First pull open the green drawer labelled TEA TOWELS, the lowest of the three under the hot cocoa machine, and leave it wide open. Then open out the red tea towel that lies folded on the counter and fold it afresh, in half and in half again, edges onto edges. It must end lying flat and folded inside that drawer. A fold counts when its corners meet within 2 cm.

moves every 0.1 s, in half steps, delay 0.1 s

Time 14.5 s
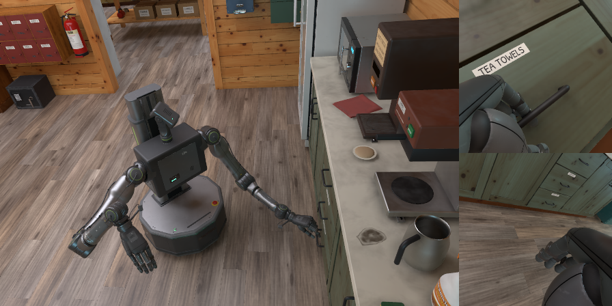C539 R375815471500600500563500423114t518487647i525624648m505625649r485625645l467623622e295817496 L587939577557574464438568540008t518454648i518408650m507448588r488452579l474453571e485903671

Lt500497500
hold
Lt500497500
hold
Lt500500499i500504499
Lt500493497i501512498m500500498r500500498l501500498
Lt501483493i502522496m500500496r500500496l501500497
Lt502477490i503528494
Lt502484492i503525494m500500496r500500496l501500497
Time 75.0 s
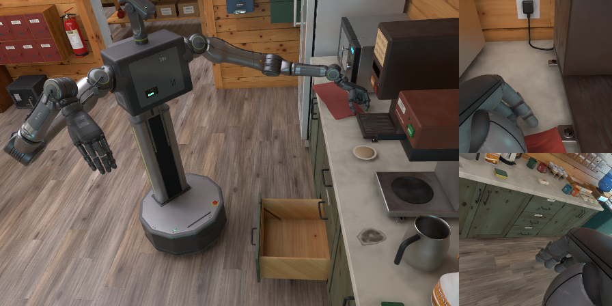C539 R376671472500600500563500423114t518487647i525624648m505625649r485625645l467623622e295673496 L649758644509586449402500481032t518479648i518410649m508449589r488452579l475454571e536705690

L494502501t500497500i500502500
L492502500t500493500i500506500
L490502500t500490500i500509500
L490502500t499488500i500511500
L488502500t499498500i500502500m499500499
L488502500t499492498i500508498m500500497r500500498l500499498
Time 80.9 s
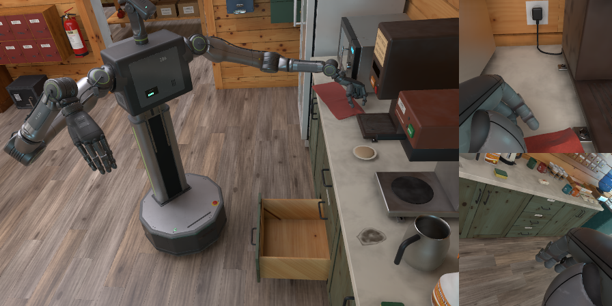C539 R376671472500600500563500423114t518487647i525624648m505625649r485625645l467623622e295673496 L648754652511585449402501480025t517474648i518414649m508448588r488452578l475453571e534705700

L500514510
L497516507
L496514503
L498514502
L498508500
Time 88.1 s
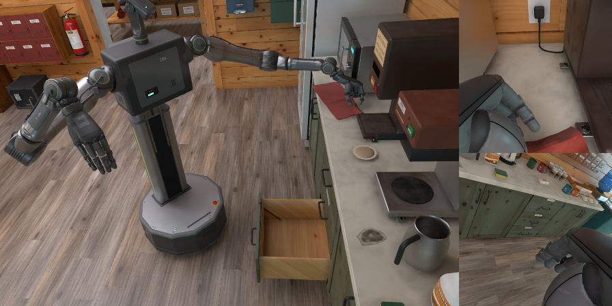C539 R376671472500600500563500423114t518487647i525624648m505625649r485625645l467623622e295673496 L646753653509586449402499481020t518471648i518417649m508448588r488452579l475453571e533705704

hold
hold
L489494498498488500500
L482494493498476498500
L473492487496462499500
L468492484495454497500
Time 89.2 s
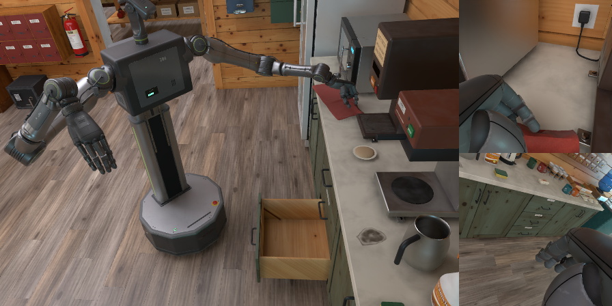C539 R376671472500600500563500423114t518487647i525624648m505625649r485625645l467623622e295673496 L638751648535583456423500437020t518471648i518417649m508448588r488452579l475453571e528715705

L472496469486436503500
L476502468485440505500
L479506465483442507500
L481510463481444510500
L483510463481444510500
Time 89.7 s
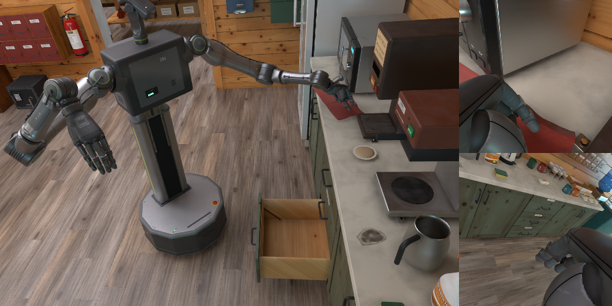C539 R376671471500600500563500423114t518487647i525624648m505625649r485625645l467623622e295673496 L635752643549580465454490412020t518471648i518417649m508448588r488452579l475453571e528720690

L483510467483450509500
L487510472487458507500
L490514480491470504500
L494516489494482503500
L495520495
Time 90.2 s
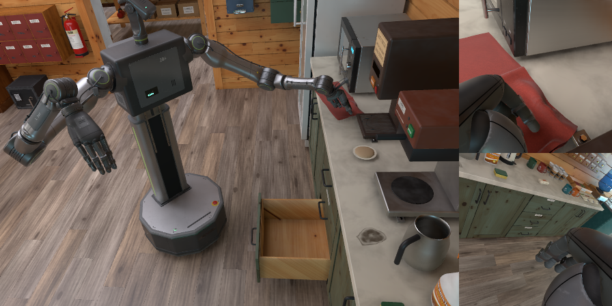C539 R376671471500600500563500423114t518487647i525624648m505625649r485625645l467623622e295673496 L633754638554579472479480404020t518471648i518417649m508448588r488452579l475453571e529719677

L498520498498496500500
L498518500
L498512502
hold
hold
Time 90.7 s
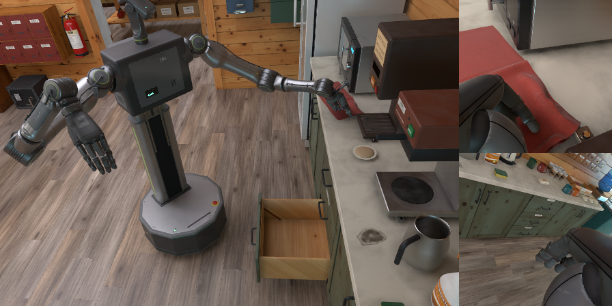C539 R376671471500600500563500423114t518487647i525624648m505625649r485625645l467623622e295673496 L633757637555579472481479404020t518471648i519418649m508448588r488452579l475453571e529720675

Li499499500
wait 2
L496502501500500502500
L496500501502498502500i499498500
hold
L496500503504496501500
L494500503504496501500i499498500
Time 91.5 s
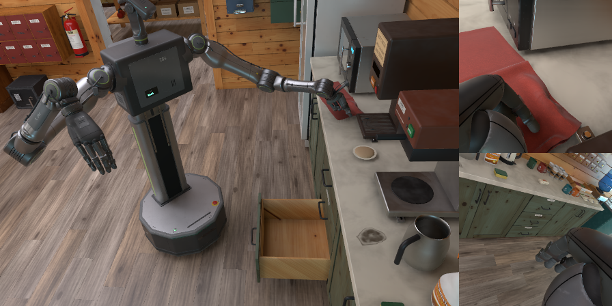C539 R376671471500600500563500423114t518487647i525624648m505625649r485625645l467623622e295673496 L633757637555579473481480404020t518471648i518418649m508448588r488452579l475453571e529720674

L494500503506496501500
L494498503
L496498503504496499500
L496498503504496499500i499498501
L496498503506496499500i499498501
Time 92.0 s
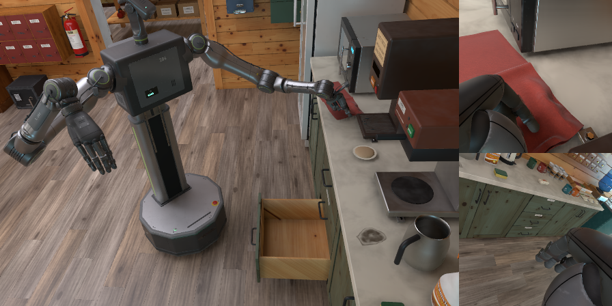C539 R376671471500600500563500423114t518487647i525624648m505625649r485625645l467623622e295673496 L632757638555580477484484403020t518471648i518418649m508448588r488452579l475453571e529720672

L496496503506496499500i499498501
L497498507
L496498513
L497498519502498500500
L499498525
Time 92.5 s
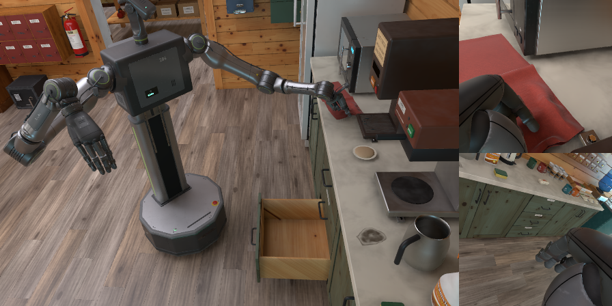C539 R376671471500600500563500423114t518487647i525624648m505625649r485625645l467623622e295673496 L632757639556581481485487402021t518471648i517416650m508448588r488452579l475453571e528720672

L499498527
L499498527i500500499
L499498525
L497498519i500501499
hold
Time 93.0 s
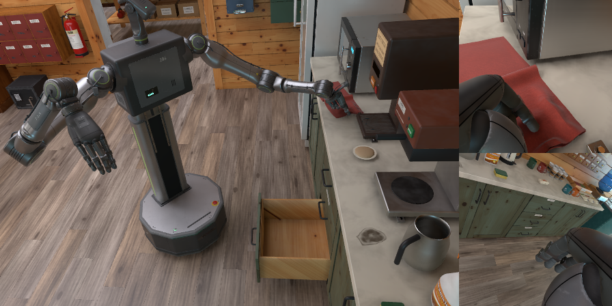C539 R376671471500600500563500423114t518487647i525624648m505625649r485625645l467623622e295673496 L632757643556581482486487402021t518471648i517417649m508448588r488452579l475453571e528721675

hold
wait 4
L500498502
hold
hold
L498498502
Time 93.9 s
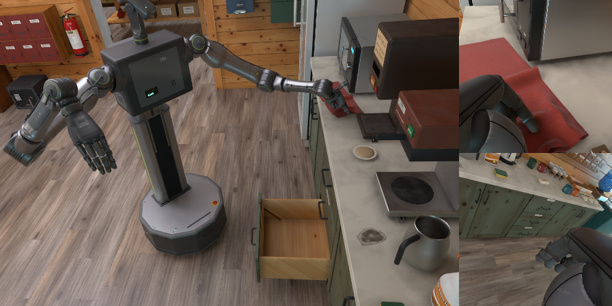C539 R376671471500600500563500423114t518487647i525624648m505625649r485625645l467623622e295673496 L632757644556581482486487402020t518471648i518417649m508448588r488452579l475453571e528721676

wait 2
L498498502498500500500
L498498502496502501500i500500501
L499498504
L499498504496504501500
L499498504496504501500
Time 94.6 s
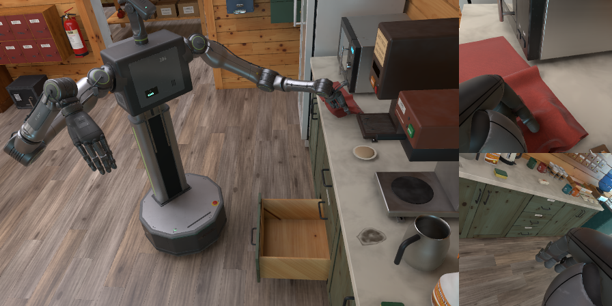C539 R376671471500600500563500423114t518487647i525624648m505625649r485625645l467623622e295673496 L632757644556581480485486402020t518471648i518417650m508448588r488452579l475453571e528721677

L501500504494504499500
L500500502494504499500
L501500504494504499500i500500499
L498500502494504501500
L499500504
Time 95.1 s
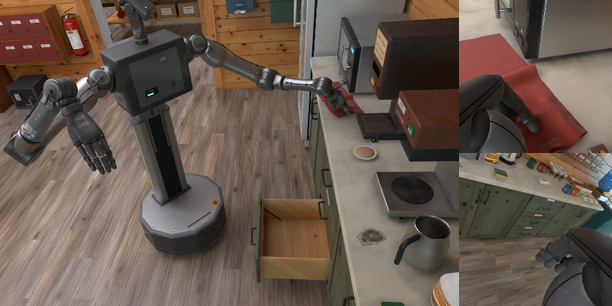C539 R376671471500600500563500423114t518487647i525624648m505625649r485625645l467623622e295673496 L633757645555580476483482403020t518471648i518418649m508448588r488452579l475453571e528721680

L498500502494504501500
L501500504
L500500502494504501500i500499501
L500500502
L500502502496502501500i500498501
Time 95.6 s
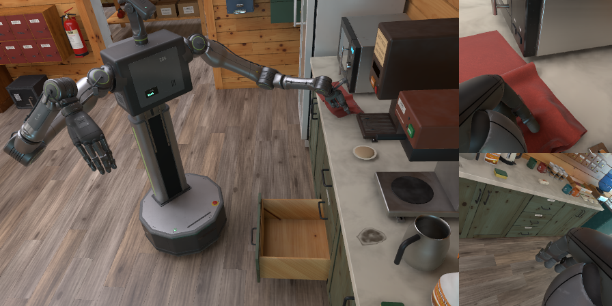C539 R376671471500600500563500423114t518487647i525624648m505625649r485625645l467623622e295673496 L633757645554579472481479404020t518471648i518418649m508448588r488452579l475453571e529720683

hold
L498502502i499498500
hold
Li499497500
hold
Lt500502500i499495501
L498502502502500500500t500504500i499492501
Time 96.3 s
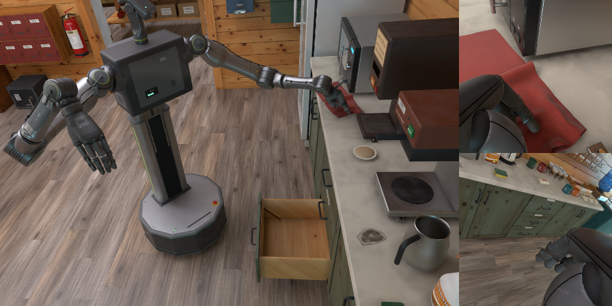C539 R376671471500600500563500423114t518487647i525624648m505625649r485625645l467623622e295673496 L633757645554579471480478404020t518471648i518418649m508448588r488452579l475453571e529720683

L498500502504498499500i499492501
L496500503506496499500i499492501
L497500505506494501500i499493500
L497500505506494501500i499494500
L497500505506494501500
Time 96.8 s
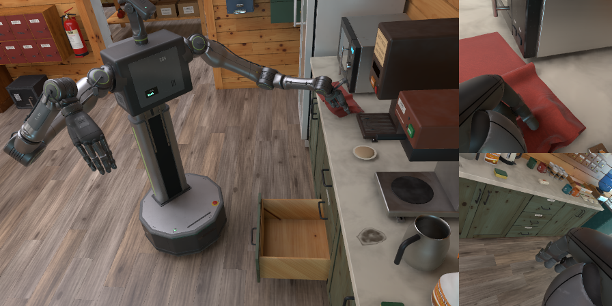C539 R376671471500600500563500423114t518487647i525624648m505625649r485625645l467623622e295673496 L633757645555580475482482403027t518475648i518412649m508448588r488452579l475453571e529720681

L496498503506496499500
L496498503506494499500
L496496503506494499500
L499496504506494501500i499499500
L498496509506496501500i499500500
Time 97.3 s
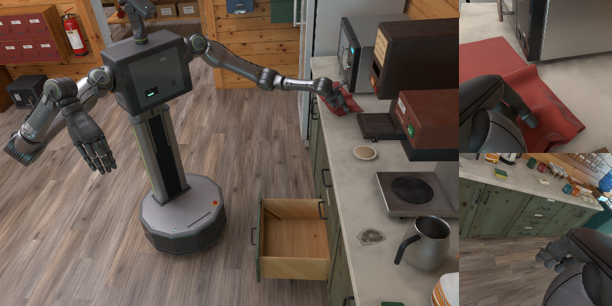C539 R376671471500600500563500423114t518487647i525624648m505625649r485625645l467623622e295673496 L632757646556581480486486402028t518475648i517409649m508448588r488452579l475453571e529720678

L497498515506496499500i500503500
L497502517506496499500i501504500
L497508517
hold
hold
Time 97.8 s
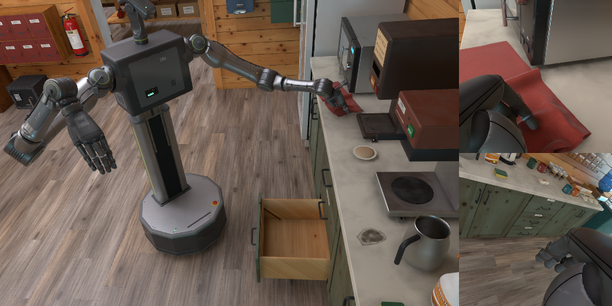C539 R376671472500600500563500423114t518487647i525624648m505625649r485625645l467623622e295673496 L632758648556581484488489401026t518475648i518413649m508448588r488452579l475453571e528721678

hold
hold
L497502507492506502500t500497500i500503500
L498500513482512501500t500495500i500505500
L497500515478514502500
L499500515480514502500t500497499
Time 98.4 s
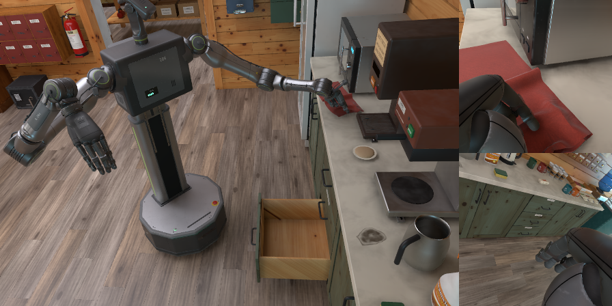C539 R376671471500600500563500423114t518487647i525624648m505625649r485625645l467623622e295673496 L632758649556580479485485402021t518472648i519417649m508448588r488452579l475453571e528721684

L498500511486510501500t500491498i500509498m500500497r500500497l500500498
L500500508490508500500t501485497i501514497m500500496r500500496l501500497
L499500504t501487497i501512497m500500496
L499496504496502501500t500506502i499493502m499500502r500500502l500500502
Ll500500502
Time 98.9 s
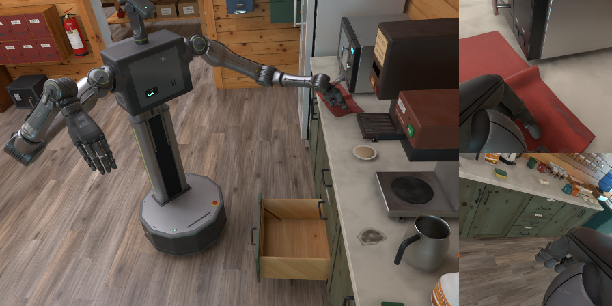C539 R376671471500600500563500422114t518487647i525624648m505625649r485625645l467623622e295673496 L632758650554579470479478405001t519458645i520431647m508448584r488452575l475453568e528721690

hold
Li499494501m500500502l500500501
L498500502m500500501
L498500502500502500500t499500500
L497492505506512499500t500503499i499492500
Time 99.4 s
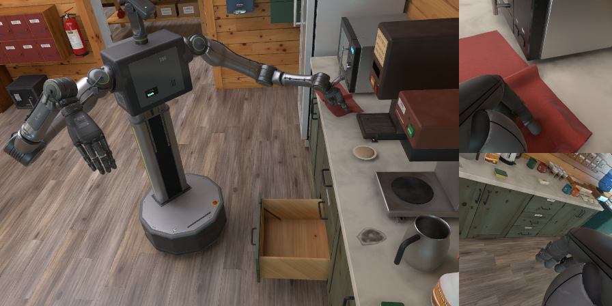C539 R376671471500600500563500423114t518487647i525624648m505625649r485625645l467623622e295673496 L632757650553579469479477405016t518469648i519422649m507448589r488452578l474453571e528720690

L495480507512526498500t500504499i498489500
L492466512520544498500t500504500i498490500
L490452514526560497500i499495500
L490454514531568500500i500502500
L494460513533572502500i501504500
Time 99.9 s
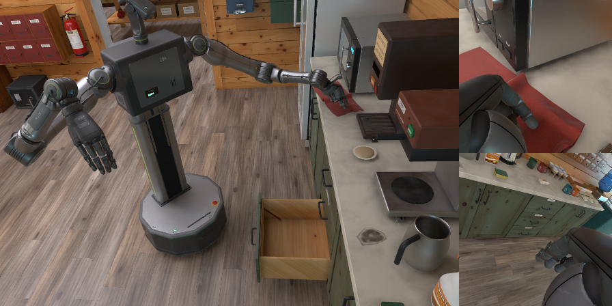C539 R376671472500600500563500423114t518487647i525624648m505625649r485625645l467623622e295673496 L631752652545582466453489412026t518473648i517411649m507448589r488452578l474453571e527719700

L500472510534574506500
L503482507534574508500
L507486505536574509500i500502500
L507488505536572509500
L507488505536572509500
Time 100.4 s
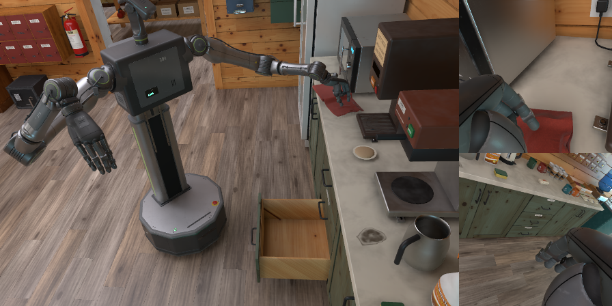C539 R376671472500600500563500423114t518487647i525624648m505625649r485625645l467623622e295673496 L630749653524592470417503444024t518473648i518415649m507448588r488452578l474453571e528713709

L507488505536572509500
L505488505536572509500
L505490503536572509500
L506490501536572507500
L508492498538574505500
